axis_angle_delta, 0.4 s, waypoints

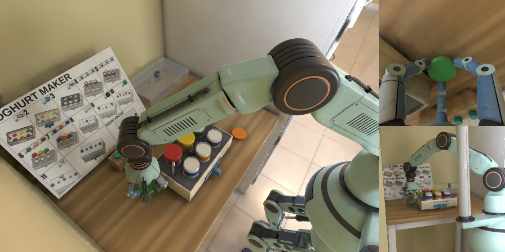R 485 362 857, 0 0 -100, 94 34 0, 50, tips 0 -33 146, 29 16 146, -29 17 146. Base. Camera 221 545 1527, 34 -53 -78, -81 -59 4

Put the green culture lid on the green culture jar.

position: 0.6 -2.2 8.1; rotation: 0.01 -0.02 -1.00 8.9; gripper: 3.6; thumb: 0.0 0.9 -0.3; index: -1.2 -0.6 -0.4; middle: 1.2 -0.7 -0.4
base: 0.0 0.0 0.0
